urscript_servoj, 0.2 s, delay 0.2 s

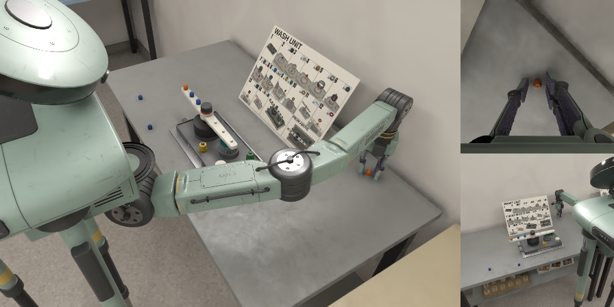R joints 32 96 -88 43 -87 96 -28, 906 -122 21, 0 0 -100, 63 -78 0, 32. Torso joints 616. Base. Camera 156 -573 824, 36 63 -69, 87 -50 0
servoj([0.5563, 1.6840, -1.5358, 0.7515, -1.5169, 1.6744, -0.4824])
rq_move(187)
set_torso([0.616])
set_base([0.000, 0.000, 0.0000])

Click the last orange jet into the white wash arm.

rq_move(238)
set_base([0.000, 0.000, 0.0001])
